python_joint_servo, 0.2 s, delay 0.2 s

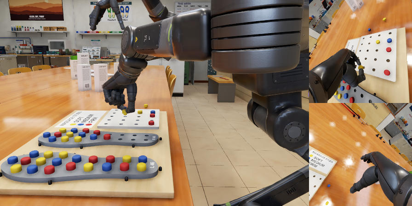R joints 112 27 -64 86 -113 102 -129, 582 -118 323, 0 0 -100, 100 0 0, 96, tips 15 -12 123, 21 106 124, 4 106 125, -13 107 122, -28 104 102. L joints 92 58 -86 119 77 -53 14, 471 149 55, 0 0 -100, -65 76 0, 5, tips 17 -32 106, 18 -60 108, 7 -44 66, -10 -41 59, -21 -40 53. Torso joints 180. Camera 345 770 230, 6 -97 -22, -100 -6 1
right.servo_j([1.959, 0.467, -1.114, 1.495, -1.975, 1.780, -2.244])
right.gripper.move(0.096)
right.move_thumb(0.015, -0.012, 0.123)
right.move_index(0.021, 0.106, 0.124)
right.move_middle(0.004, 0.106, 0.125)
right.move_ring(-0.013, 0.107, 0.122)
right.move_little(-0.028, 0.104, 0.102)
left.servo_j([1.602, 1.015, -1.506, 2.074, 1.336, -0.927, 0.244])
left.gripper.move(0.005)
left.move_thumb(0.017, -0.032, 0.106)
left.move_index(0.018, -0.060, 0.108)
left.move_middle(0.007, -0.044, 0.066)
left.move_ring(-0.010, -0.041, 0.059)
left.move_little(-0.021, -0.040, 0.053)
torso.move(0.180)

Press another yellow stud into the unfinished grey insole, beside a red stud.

left.servo_j([1.586, 1.136, -1.485, 1.997, 1.445, -0.908, 0.075])
left.gripper.move(0.000)
left.move_thumb(0.018, -0.034, 0.105)
left.move_index(0.018, -0.056, 0.106)
left.move_ring(-0.011, -0.041, 0.059)
